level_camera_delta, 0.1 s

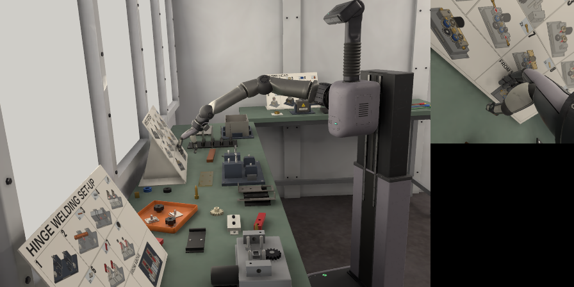R -150 489 1758, 0 100 0, -100 0 2, 47, tips 13 9 105, 18 69 106, 3 70 105, -10 70 102. Base. Camera 1403, -1 25 97, 100 5 0

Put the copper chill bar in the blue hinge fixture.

R504500504500500500501t500500500i500500500m500501500r500500500 B500500500
